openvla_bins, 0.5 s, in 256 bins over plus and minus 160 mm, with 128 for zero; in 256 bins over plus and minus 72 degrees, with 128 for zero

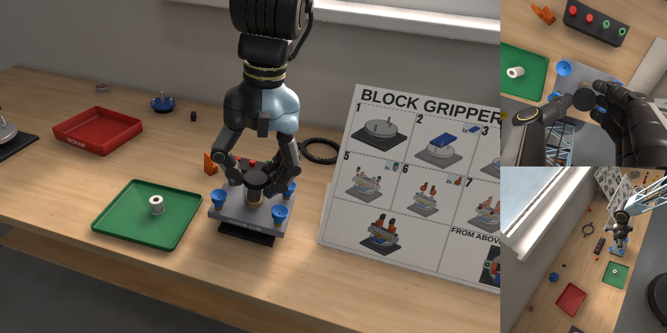R 8 16 550, -6 79 61, 100 4 5, 39, tips 0 -30 176, 30 24 177, 0 32 179, -30 24 177. Camera 473, 6 -79 -61

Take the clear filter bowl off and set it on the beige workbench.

128 128 128 133 56 72 40 128 129 128 128 127 128 128 128 128 128 127 128
